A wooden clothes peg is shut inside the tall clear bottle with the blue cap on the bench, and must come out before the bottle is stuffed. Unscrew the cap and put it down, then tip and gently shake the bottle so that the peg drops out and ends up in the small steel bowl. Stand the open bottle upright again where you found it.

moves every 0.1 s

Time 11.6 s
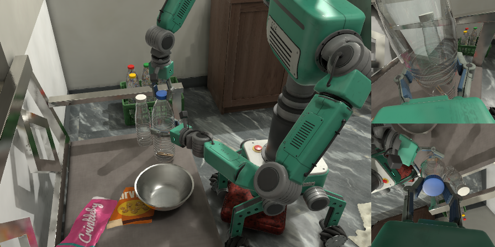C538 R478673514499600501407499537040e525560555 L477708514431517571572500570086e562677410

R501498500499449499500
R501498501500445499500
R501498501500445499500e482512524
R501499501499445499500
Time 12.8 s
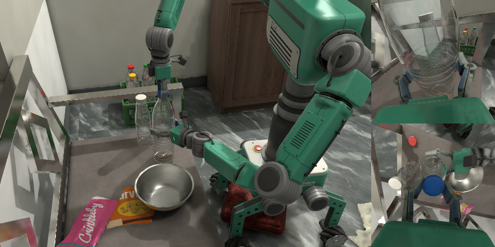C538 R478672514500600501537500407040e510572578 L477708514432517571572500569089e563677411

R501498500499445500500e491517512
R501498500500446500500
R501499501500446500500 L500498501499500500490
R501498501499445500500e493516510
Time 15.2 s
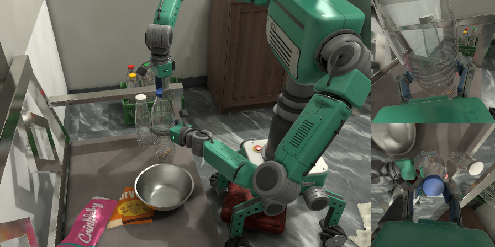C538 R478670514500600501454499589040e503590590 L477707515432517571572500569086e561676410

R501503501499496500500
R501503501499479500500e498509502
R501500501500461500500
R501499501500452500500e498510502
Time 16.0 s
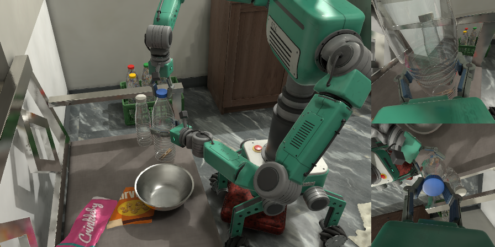C538 R478671514500600500406500535040e502593592 L477708515432517571572500569086e562677410

R501491501
Re499504499
hold
R501499501
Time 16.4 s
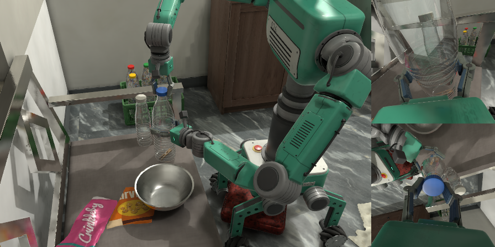C538 R478669514501600501406500535040e502593592 L477708515432517571572500569086e562676410

hold
hold
hold
R501496501500504500500
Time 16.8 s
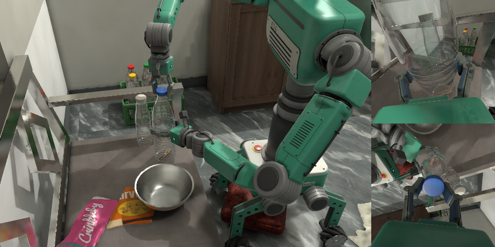C538 R478669514500600501406500535040e502593592 L477709515432517571572500569086e562676410

R501493501500509500500 L501498501500500500514
R502490502500514500500
R503488503500518500500 L500498501
R505488505500520500500 L499498502
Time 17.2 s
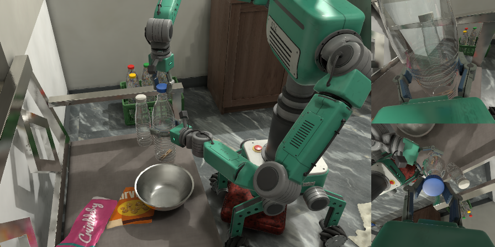C538 R479666514501600501414500551040e503590593 L477708515432517571572500569090e562676410

R506489507500520500500 L498498503
R507492509500520500500e501496508
R507493510500520500500 L500499501500500500486
R508496510500520500500
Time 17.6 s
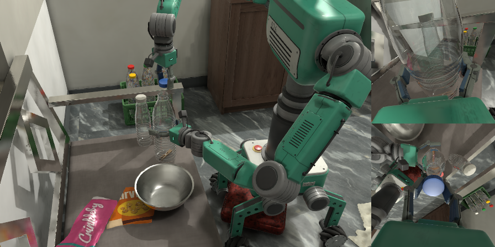C538 R481663517500600500433500574040e504586596 L476708515432517571572500569100e562676411

R509497510500519500500
R509498511500519500500
R509499511500520500500e501498508
R508501510500520500500
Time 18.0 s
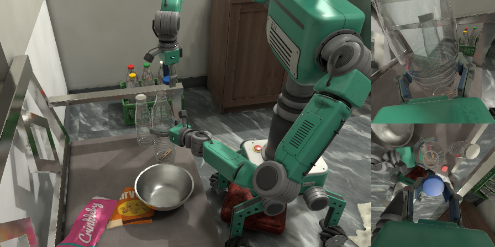C538 R485662521500600500456500590040e505583600 L476708515432517571572500569087e562676411

R508501510500520500500
R509501510501520500500
R509501510501520500500
R508502511500519500500e502497508
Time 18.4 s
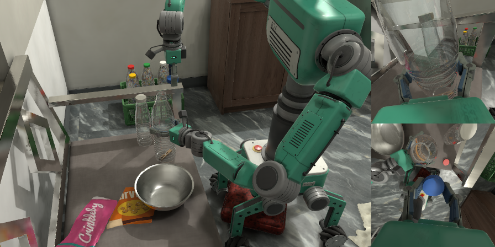C538 R488664526500600501488499599040e506581603 L476708515432517571572500569087e562677411

R508501511500519500500e501500508
R508502510500520500500
R508502509500519500500
R507502508500517500500
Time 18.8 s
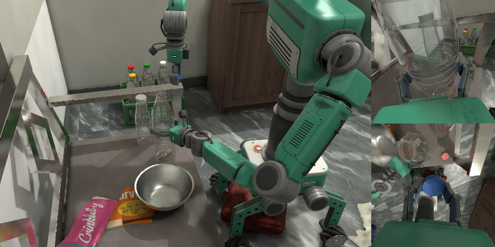C538 R491665529500600501512499599040e507579606 L476708515432517571572500569087e562676411

R506501507500513500500
R504500504500507500500
hold
hold
hold
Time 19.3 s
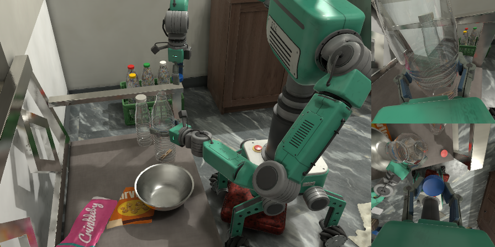C538 R492665531501600501524499597040e507578608 L476708515432517571572500569087e562676411

hold
hold
hold
R501499499
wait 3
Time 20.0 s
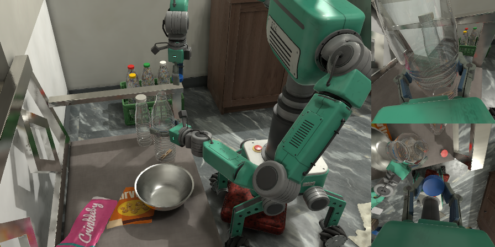C538 R492666531501600501524499597040e507578607 L476708515432517571572500569087e562677411

R500500501500504501500
R500503501500509501500
R501507501500513500500e498505499
R501509500500516500500e497507497 L500498500
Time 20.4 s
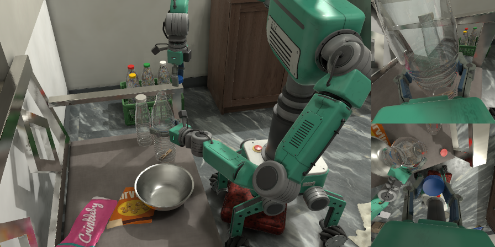C538 R492667531500600501535499594040e507578607 L476708515432517571572500569087e562677411

R501510501500519500500e497506496 L501495500
R501510501500519500500 L501492500
R501510501500519500500 L503487498
R500510500500519501500 L505485496
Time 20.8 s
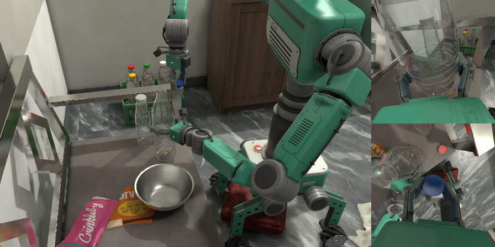C538 R492673531501600501562499579040e506579605 L477705515432517571572500569087e560674409

R500511500500518501500 L509485493
R501514500500518501500e497508495 L513485491
R501523501500517500500 L516487488501498499500
R501532501500514500500 L518490487502497497500
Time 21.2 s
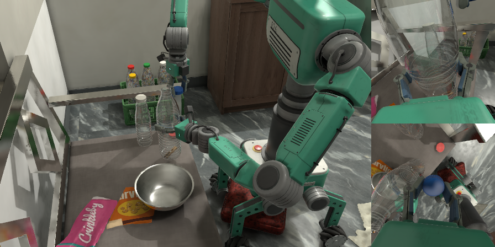C538 R492679531500600501578499563040e505582603 L481701511431517570571499570087e560669402

R500542501500508500500 L519492486504496496500e515500485
R501549500 L519493485505496496500
R501553500e492535489 L519496485505496496500
R501552501e493539488 L518495486504496497500
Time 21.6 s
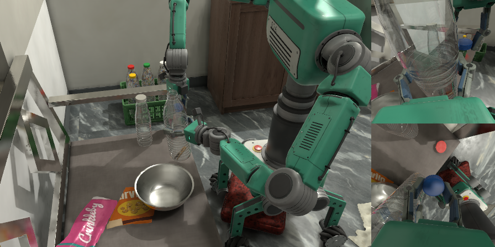C538 R492702531501600501582499557040e502593597 L490699504428517567566489574087e566668396

R501553501e495538488 L519496487504496497500
R501553501e497538487 L518496487504496497500
R501553501e499541486 L515497488503497497500
R500552500e501540488 L512497491503498497500
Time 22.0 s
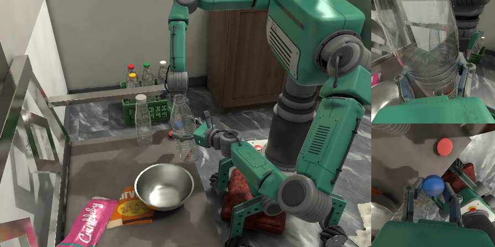C538 R492725531501600501582498557040e501610592 L497698498425518564562483577087e573669391

R500549500e503539488 L508497494502498498500
R501545501e504537488 L507498497502499499500
R501536501e505531492 L503498499501499500500
R501527501
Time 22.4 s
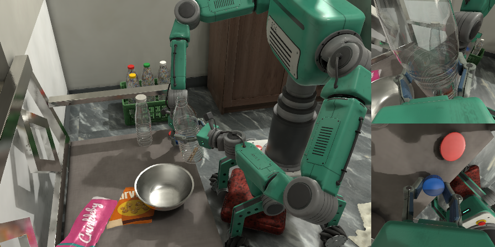C538 R492743531501600501582499557040e502625587 L499697497424517563560480578087e577669389

R500518501
R500513501500500501523
R500505500 L501499500
R501503500500500500500 L501499500
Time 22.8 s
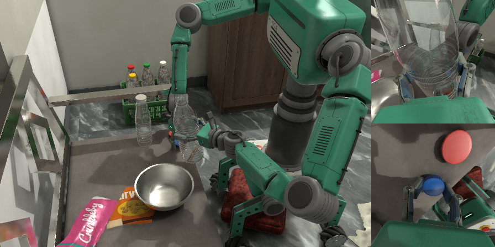C538 R492747531499600501582500557040e503629586 L499697497424517563560480578087e577669389

hold
hold
R501501501500500500497
hold
hold
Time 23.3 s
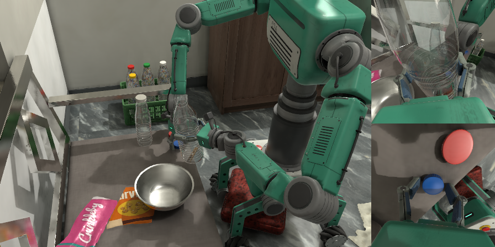C538 R492747531500600501582499557060e503629586 L499697497424517563560480578087e577669389

R501501501500500500496
R501501501500500500490
R501502501500500500504
R502503501501500500510
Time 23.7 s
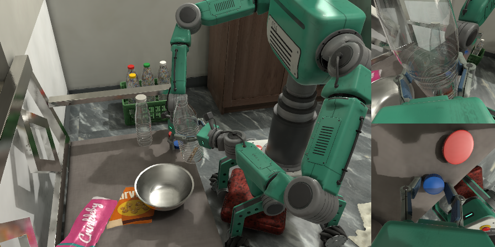C538 R492747531500600500582500557053e503629586 L499697497424517563560480578087e577669389

hold
R502502501
R501501501500500500500
hold
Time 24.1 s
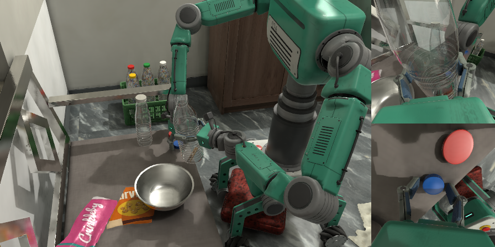C538 R492747531500600501582499557061e503629585 L499697497424517563560480578087e577669389

R502501501500500500497
R502501501500500500496
hold
R501502501
hold
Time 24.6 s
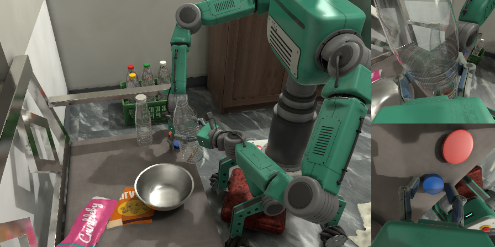C538 R492747531500600501582500557059e503629585 L499697497424517563560480578087e577669389

hold
R501490501 L500498502503498498500
R501477501 L499497503508496495500
R500460501500500500503e494471509 L499496505512494493500
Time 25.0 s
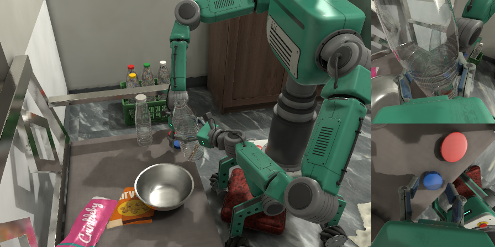C538 R492743531500600501582499557059e502625586 L499697497423517562557474578087e578670390

R501449501e494466513 L498495505514492492500
R500444502e496461516 L498496505515492491500e509515513
R501442502500500501500e498459515 L498495505515491490500e509513514
R500442503499500505500e501455515 L498496505515491490500e509513514
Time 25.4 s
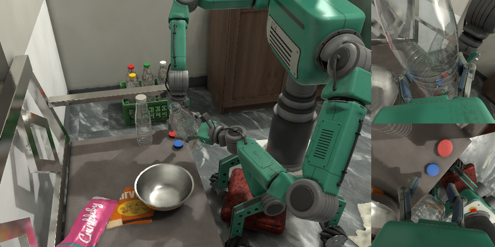C538 R492719532498600501582501557062e500609592 L497696499418515555541448575087e581676395

R500444504497500510500e503453514 L499498506515492491500e508515514
R499443504496500514500e507451515 L498498505515493491500e508514514
R499443506495500516500e509454518 L498498505515493491500
R499444508495500516500e512457520 L498500505516493491500
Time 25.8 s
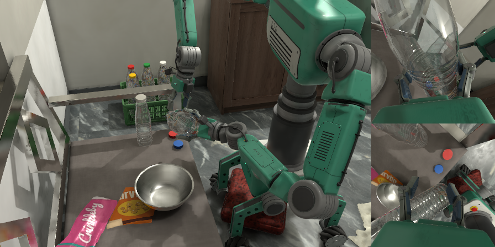C538 R492696534478597494580522557062e503589599 L496696501414514550525428564087e584682401

R498444510495500516500e514460522 L498503505516493491500
R498445514495500516500e516465526 L499506505516495491500
R497447518495500516500e518469531 L498508505517496492500
R496451525495500516500e520475537 L498510504517496492500
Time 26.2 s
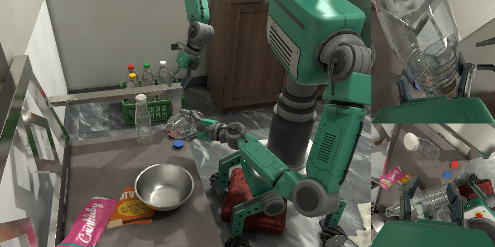C538 R490673540456589487572544554062e510573610 L495699503413513547511412546087e590687407

R496454531496500517500e522481544 L498511503518497492500
R495462539496501517500 L497509501518497492500
R495471543495501515500 L497509500517498492500
R495481539496500512500 L497507499517498492500
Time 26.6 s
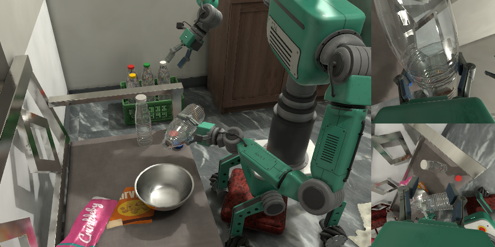C538 R488659556437576481560562550062e520568631 L494703503413512547499402522087e596692414

R497489530498500509500 L497506498518498492500
R499495515499500506500 L496504496518497492500e508504509
R500498505 L495501494518497492500e502501503
L495499493518498492500
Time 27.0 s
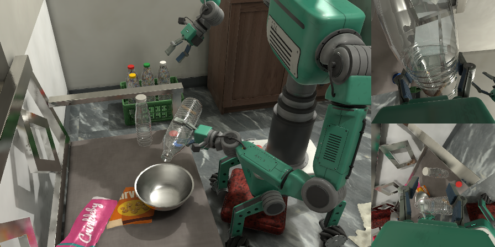C538 R488657562432571479555567549062e525570641 L492705502412510546488401499087e600694417

L495497493518498492500e499500499
L495495491518498492500e497498496
L494494490517499493500e496497494
L494493488517499493500e496496492
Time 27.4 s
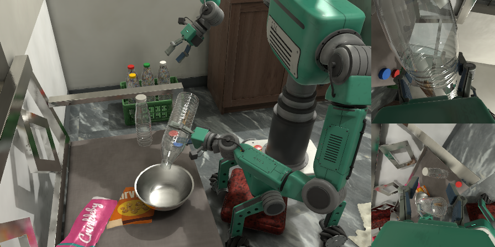C538 R488658562432571480556567549062e525570641 L490704499412508547477406474087e600694416

L493492486518498492500e494495490
L492491485518498492500e495496491
L492491485518499492500e495495491
L492491483518499492500e495494488
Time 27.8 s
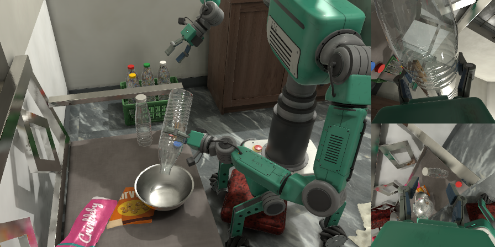C538 R488658562432571480556567549062e525570641 L486701492412506547467422447087e598692412

L492491481518499492500e496494489
L491491480517499492500e496494489
L490490480517499492500e497494490
L491491480517499493500e497495491
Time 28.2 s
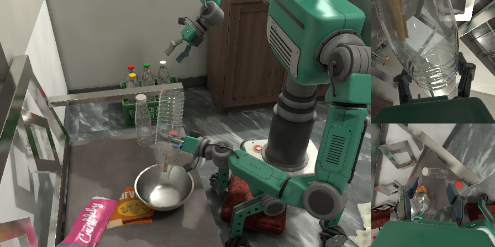C538 R488658561432571480556567549062e525570641 L482698484412504547460442429087e597689407

L492490483516499494500
L496483496510499496500
L499478507e477483481
L501493502e484486484
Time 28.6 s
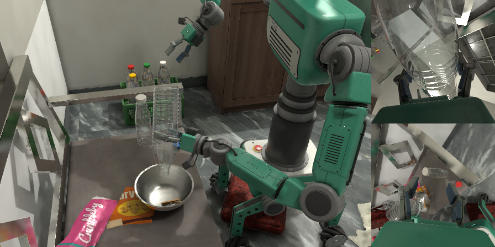C538 R488657561432571480556567549062e525570641 L480691483411503546458453423087e592685402

L500510492e498495494
L501504498e494494493
L501487507500501500500
L501494502
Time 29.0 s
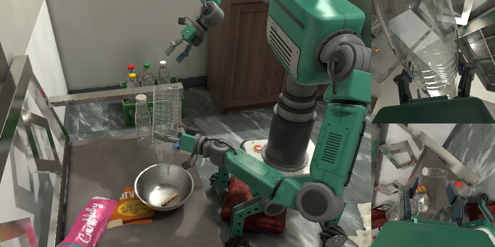C538 R487658561432571480556567549062e525570641 L480691483412503547457453423087e588682399

L501513492
L500515491e510507505
L500506496
hold
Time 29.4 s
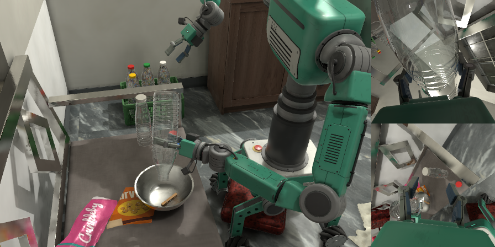C538 R488658561432571480556567549062e525570641 L480696480412503547457453423087e591683400

hold
hold
hold
L501497502496500502500
L501495504492501504500
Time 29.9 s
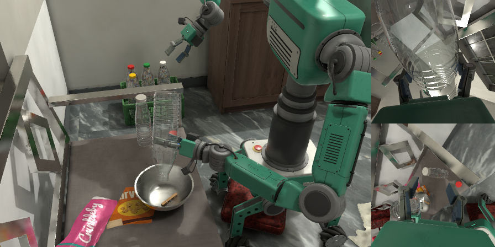C538 R488658561432571480556567549062e525570641 L480696480412503547458449425087e591683399

L501493506488502506500
L501492507485503507500
L501491508483503508500
L500492509482503509500
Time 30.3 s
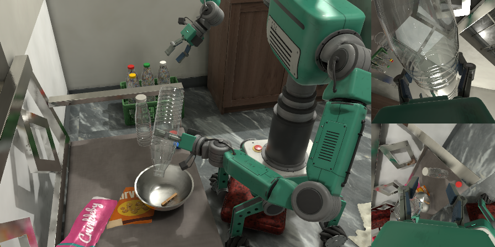C538 R488658561432571480556567549062e525570641 L480693483413505549462430440087e584678395

L500493509482503509500
L501493510482504509500
L501494510483504509500
L500495510483504510500
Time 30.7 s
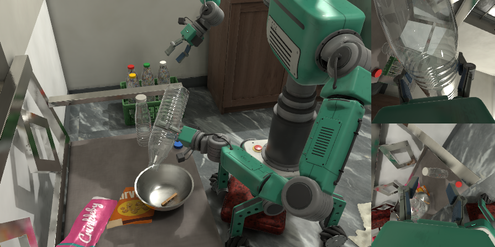C538 R488658561432571480556567549062e525570641 L480691487415506552470413462087e576672393

L500496511483504510500e486492501
L500496511483504509500e486492501
L500496511484504509500e485491501
L500497511484504510500
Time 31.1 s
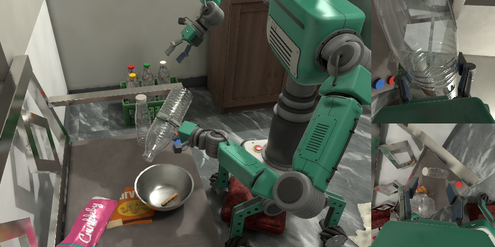C538 R488658561432571480556567549062e525570641 L480690492417508555481403486087e570668393

L500498511483504510500
L500499511483504510500
L500499511484504510500
L500500511484504511500
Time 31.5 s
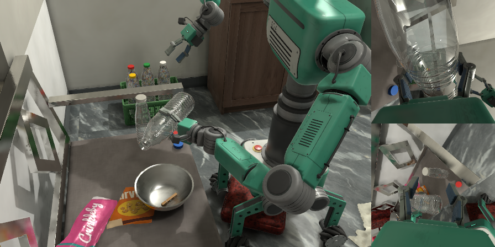C538 R488658561432571480556567549062e525570641 L479691496419509558494400508087e564664394

L500500510484504511500
L500501510484504510500
L499502510484505510500
L499502510484505511500e488495506
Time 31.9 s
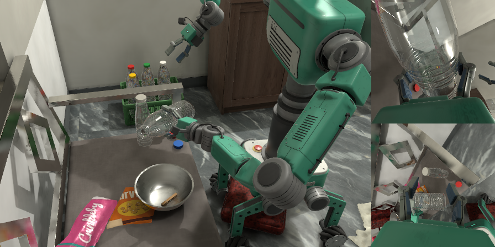C538 R488658561432571480556567549062e525570641 L479692501421511561513407533087e558661395

L500502510484505511500
L501503510484504511500
L499503509485504511500
L500505509485505511500
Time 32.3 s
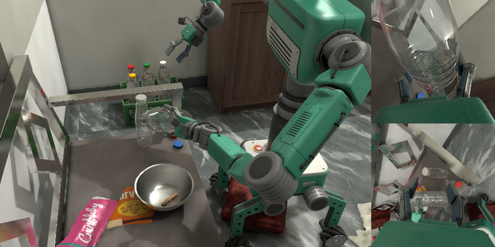C538 R488658561432571480556567549062e525570641 L478694505423512563530420552087e553658398

L500505509485505511500
L500505508485505512500
L500505508485505512500
L500505508485505512500
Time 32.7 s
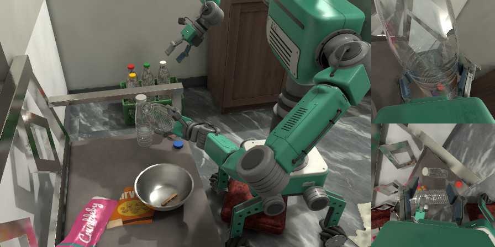C538 R488658561432571480556567549062e525570641 L478697509426513566546439565087e548656401

L500507507485505512500
L500507507485505512500e492497508
L500507507485505512500
L500507506485505512500
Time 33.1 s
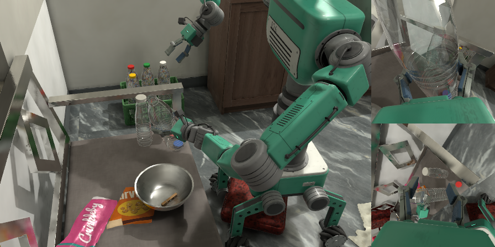C538 R488658561432571480556567549062e525570641 L478700512428515568560464572087e544654404

L500507505485506512500
L501508505486506512500
L501508504486505512500
L501509504487505512500
